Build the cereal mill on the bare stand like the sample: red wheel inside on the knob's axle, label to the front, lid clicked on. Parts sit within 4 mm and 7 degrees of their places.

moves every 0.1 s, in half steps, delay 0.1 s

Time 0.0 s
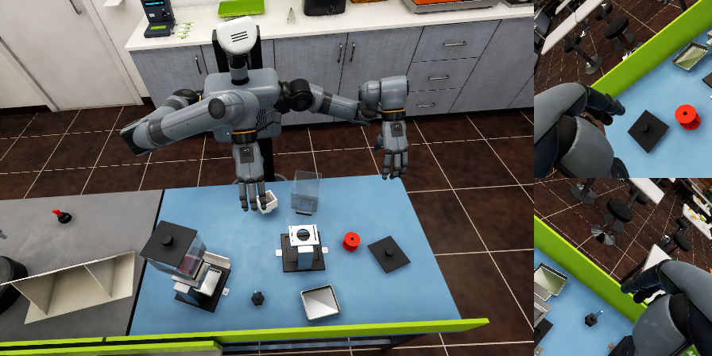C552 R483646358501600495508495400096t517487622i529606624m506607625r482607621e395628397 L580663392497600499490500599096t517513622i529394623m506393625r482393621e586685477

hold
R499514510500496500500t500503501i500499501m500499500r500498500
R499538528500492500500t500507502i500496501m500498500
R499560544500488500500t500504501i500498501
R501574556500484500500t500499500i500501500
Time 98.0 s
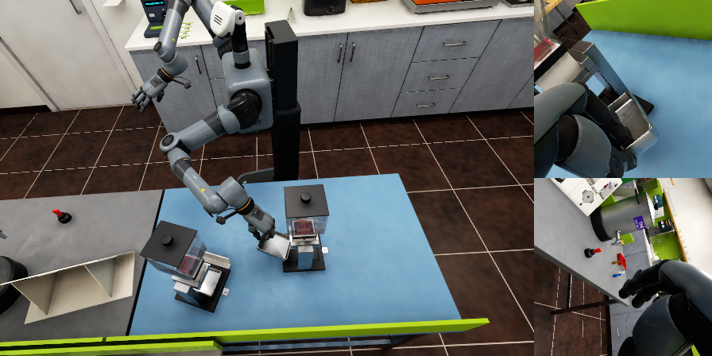C552 R358672497440579510453475415086t516496624i528598625m506598624r483598621e410594589 L480713356495599490405499532000t517461623i524448625m506447624r487449621e398675432

L524522515505478473500
L524524501503478473500
L529526492501478472500
L540534485498482468500
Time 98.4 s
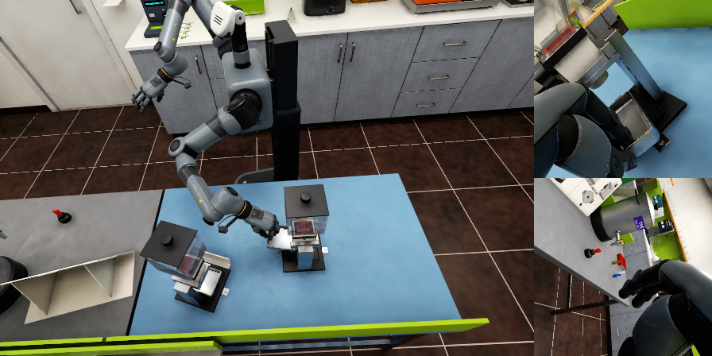C552 R358672496440579510453475415086t516496624i528598625m506598624r483598621e410594589 L486718359520598494403520514000t517462623i524448625m506447624r487449621e402689438

L548540480496488466500m500503499
L550540478496490468500
L546534480494490470500
L537522485495492478500
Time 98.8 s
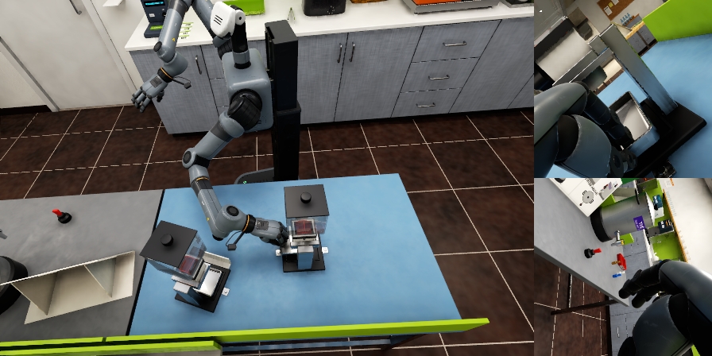C552 R358672496440579510453475415086t516496624i528598625m506598624r483598621e410594589 L496726355543590494410543504000t517461623i524448625m506447624r487449621e413703437

L525508489498496486500e519518492
L511500495
L502498500498500498500
L500498500
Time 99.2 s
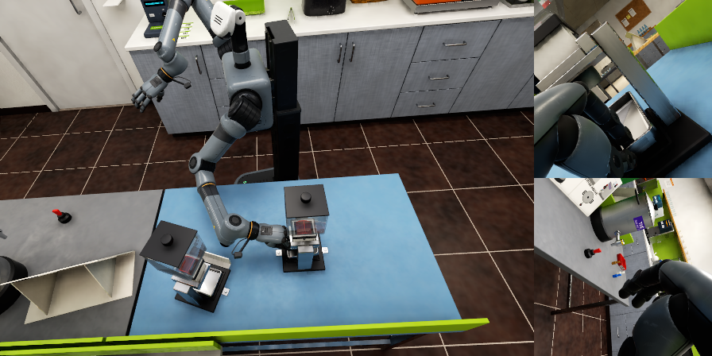C552 R358672496440579510453475415086t516496624i528598625m506598624r483598621e410594589 L500727353549587494413549502000t517461623i524448625m506447624r487449621e415706436

hold
L500500500
L500504500499500506500
L500510500498498514500
L502510500496498519500
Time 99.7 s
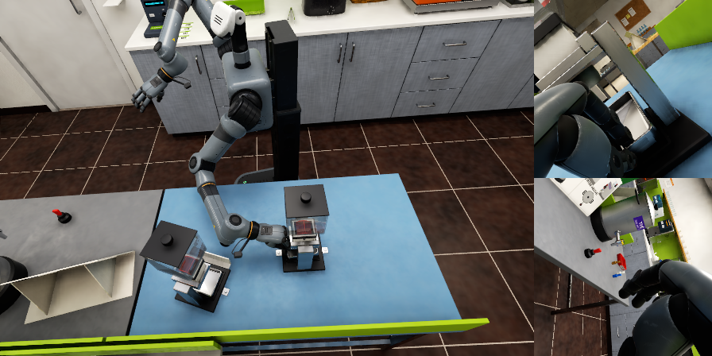C552 R358672496440579510453475415086t516496624i528598625m506598624r483598621e410594589 L500728353546589493411546501000t517461623i524448625m506447624r487449621e415705435

L502508500497500527500
L502508498500500532500t504477490i498522489r500505498
L500500498501500490500t503478491
hold
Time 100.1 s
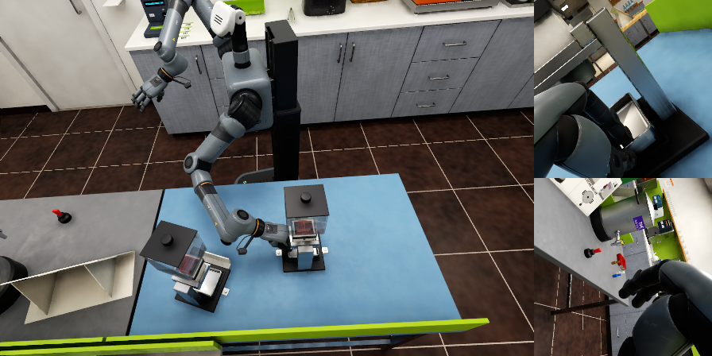C552 R358672497440579510453475415086t516496624i528598625m506598624r483598621e410594589 L501728353530595492405530499000t517461623i524447625m506447624r487448621e413702432

hold
hold
hold
hold
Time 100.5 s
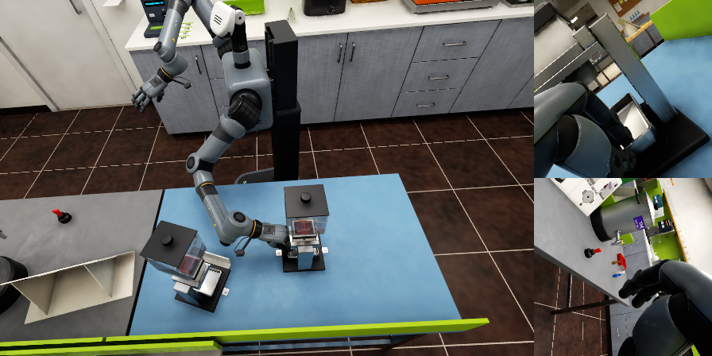C552 R358672497440579510453475415086t516496624i528598625m506598624r483598621e410594589 L500728353540591492408540500000t517461623i524447625m506447624r487448621e414703434

L500502502502500502500
L498502502505500507500
L498502500505500511500
L500502500504502514500
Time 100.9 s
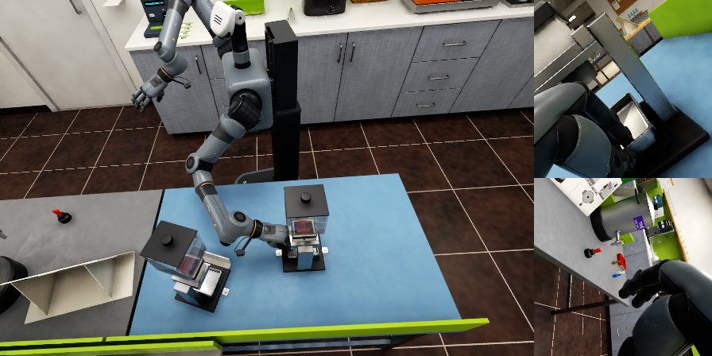C552 R358672497440579510453475415086t516496624i528598625m506598624r483598621e410594589 L500728353536593494407536501000t517461623i524447625m506447624r487448621e413701431

L500502500501502512500
L500504500499500506500
L500504500
hold
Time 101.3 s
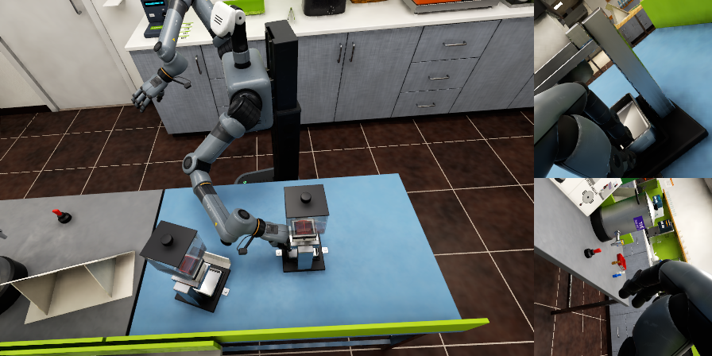C552 R358672497440579510453475415086t516496624i528598625m506598624r483598621e410594589 L500728354530595494405530501000t517461623i524447625m506447624r487448621e412700430

hold
L500500500
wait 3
L500502498t502485495i499515494m500502499r500504498
L500504498502500498500t500496499i500504499m500501500r500501500
Lt500501500i500499500m500499500r500499500
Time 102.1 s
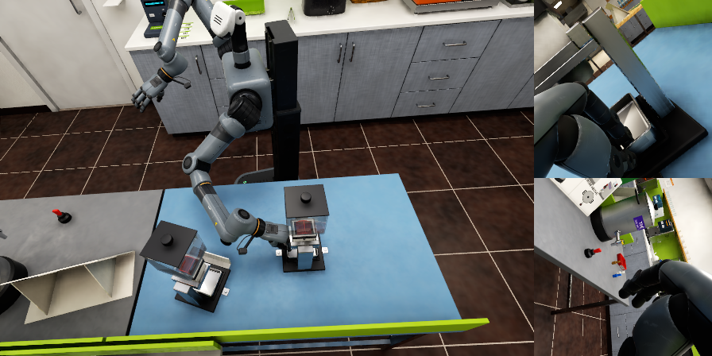C552 R358672497440579510453475415086t516496624i528598625m506598624r483598621e410594589 L500728353530595494405530501000t517461623i524447625m506447624r487448621e412700430

L500502500500500496500t500501500i500498500m500498500r500498500
L500502500499500494500t500501499m500498499r500498500
L500500500499500494500t500502500i500498500m500497500r500497500
L498498500501500488500t500507500i501491499m500493500r499493499
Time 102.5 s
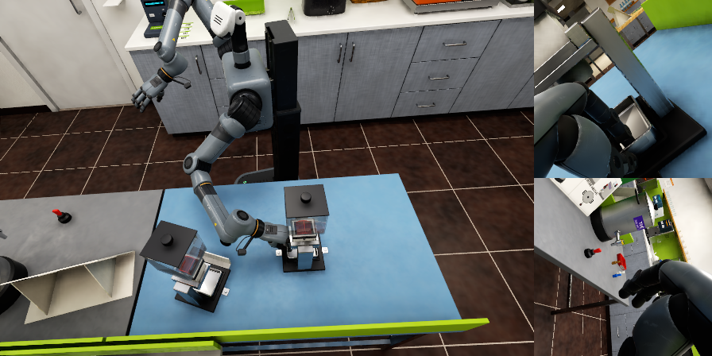C552 R358672497440579510453475415086t516496624i528598625m506598624r483598621e410594589 L500729353532594494405532502002t517463623i524444626m506445624r487446621e412701431

L496496500502500482500t500511501i501487500m500492501r499493499
L494494501501500476500t500507500i501493499r499492500
L492488499499500474500t500502500m500497500
L490482501499500478500t500498500
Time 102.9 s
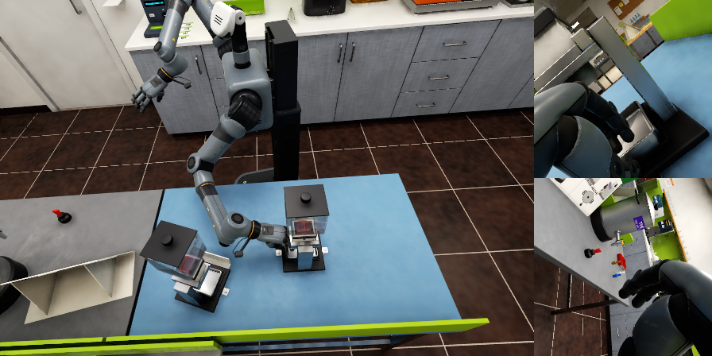C552 R358672496440579510453475415086t516496624i528598625m506598624r483598621e410594589 L499727353547588495412547502020t517472623i525434625m506437625r486437621e416706436

L489478507500498486500i500501500
L479476527500486500500t500499500
L467476546498476514500e464464502
L466476552495474523500e458452501
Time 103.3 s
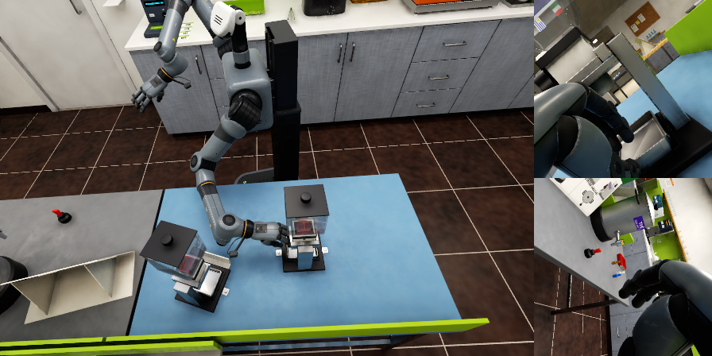C552 R358672496440579510453475415086t516496624i528598625m506598624r483598621e410594589 L495722357552586498414551496018t517470623i525436625m506436624r486436621e413704439

L470476554493476529500
L473474558494478531500
L473474558494478531500
L472476552493480529500
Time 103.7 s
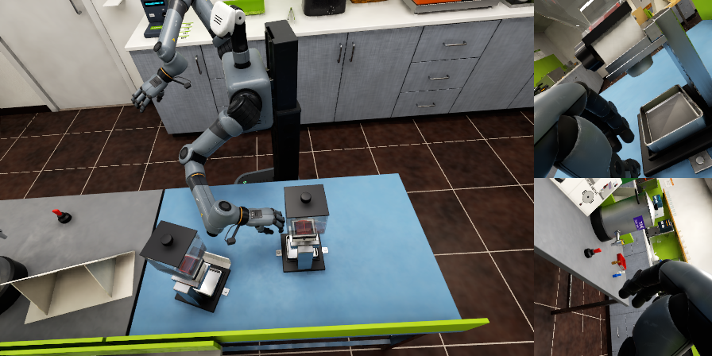C552 R358672496440579510453475415086t516496624i528598625m506598624r483598621e410594589 L488717370533594500408532478018t517470623i525436625m506436624r486436621e404693441

L475480545495482527500
L482486534496486521500
L489492522497490512500
L495496511499496506500e492484501
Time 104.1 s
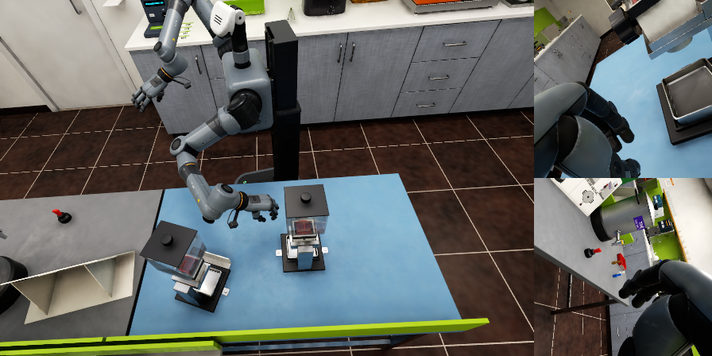C552 R358672497440579510453475415086t516496624i528598625m506598624r483598621e410594589 L483714379516599499407514466018t517470623i525436625m506436624r486436621e400686442

hold
hold
hold
hold
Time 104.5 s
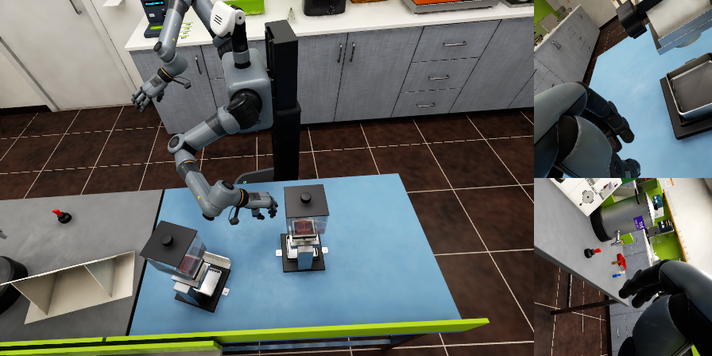C552 R358672496440579510453475415086t516496624i528598625m506598624r483598621e410594589 L482713380514599498407513465018t517470623i525436625m506436624r486436621e400685442

hold
hold
hold
hold
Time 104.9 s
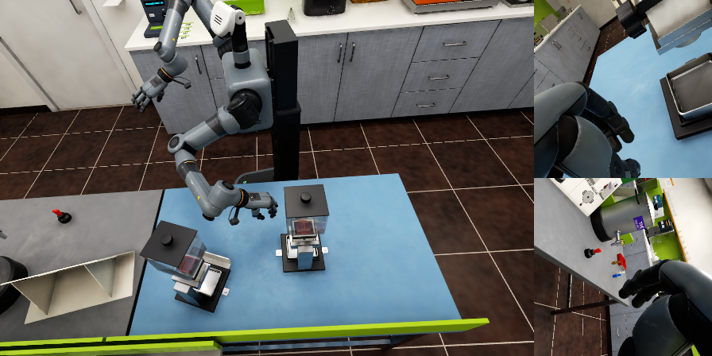C552 R358672496440579510453475415086t516496624i528598625m506598624r483598621e410594589 L482713380514599499407513465018t517470623i525436625m506436624r486436621e400685442

hold
hold
hold
hold
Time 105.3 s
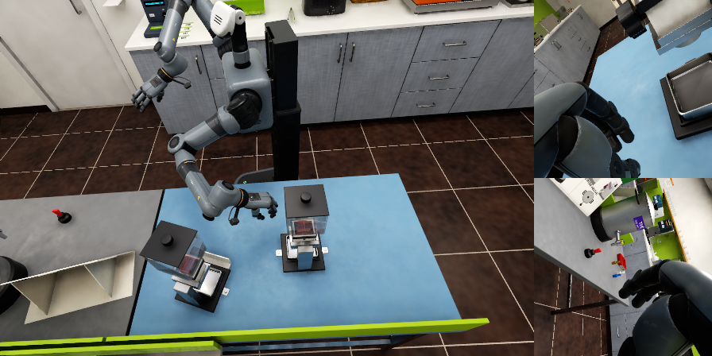C552 R358672496440579510453475415086t516496624i528598625m506598624r483598621e410594589 L482714380514599499407513465018t517470623i525436625m506436624r486436621e400685442

done
